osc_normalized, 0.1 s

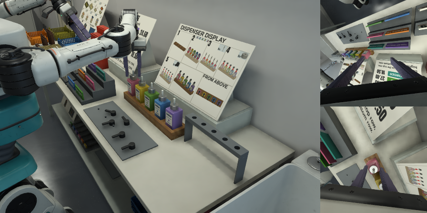R 597 -76 960, 0 0 -100, 61 -79 0, 46. L 540 174 1090, 21 -60 -77, 41 77 -48, 128. Base. Camera -177 -895 1445, 66 55 -51, 64 -77 0

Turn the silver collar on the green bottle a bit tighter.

[-0.012, -0.002, 0.085, 0.002, -0.001, 0.016, 0.23, 0.000, 0.000, 0.000, 0.000, 0.000, 0.000, -1.00, 0.000, 0.000, 0.000]
